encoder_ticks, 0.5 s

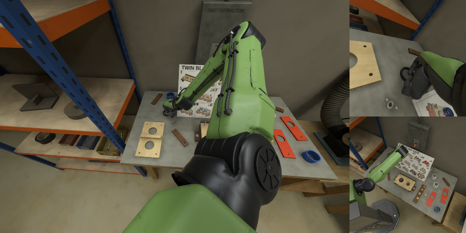R joints -54 115 117 -35 123, 440 -389 15, 5 -1 -100, 98 -18 5, 7, tips 18 31 106, 18 63 108, 6 43 74, -10 40 66. Torso joints 699. Base. Head -49 52. Camera 100 -56 588, 41 -47 -78, -75 -66 0
1438,3356,3384,1650,3452,7,18,31,106,18,63,108,6,43,74,-10,40,66,699,0,0,2048,1494,2635

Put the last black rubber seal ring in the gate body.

1438,3356,3381,1653,3452,7,17,31,107,18,63,108,6,43,75,-10,40,66,685,0,0,2048,1495,2635
